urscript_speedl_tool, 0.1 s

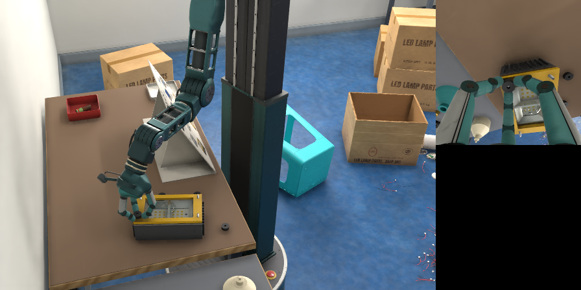R -233 1020 1075, 0 100 0, 63 0 77, 23, tips 0 -20 152, 17 10 153, -17 10 153. Base. Camera 1117, 0 58 81, 100 0 0

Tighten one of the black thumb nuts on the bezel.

speedl(in_tool([0.000, 0.000, 0.000, 0.00, 0.00, 0.35]), a=5)
rq_move(243)
set_thumb([0.000, -0.013, -0.008])
set_index([0.005, -0.003, -0.018])
set_middle([-0.005, 0.007, -0.017])
set_base([0.000, 0.000, 0.00])
